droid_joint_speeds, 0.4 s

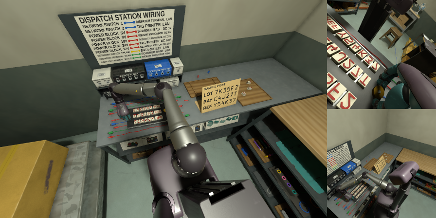R joints 1 87 72 56 131 -101 50, 501 250 41, 0 -1 -100, -100 -5 0, 31, tips 15 23 125, 24 70 126, 6 70 125, -10 40 66, -21 39 59. Torso joints 757. Base. Camera 11 132 771, 53 -18 -83, -32 -95 0

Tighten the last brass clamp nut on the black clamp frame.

[0.11, 0.00, 0.02, 0.11, 0.07, 0.19, 0.26, 0.94, 0.011, 0.090, -0.044, -0.007, -0.039, -0.017, -0.003, -0.036, -0.020, 0.000, 0.000, -0.006, 0.000, -0.001, -0.007, 0.000, 0.000, 0.000, 0.000]
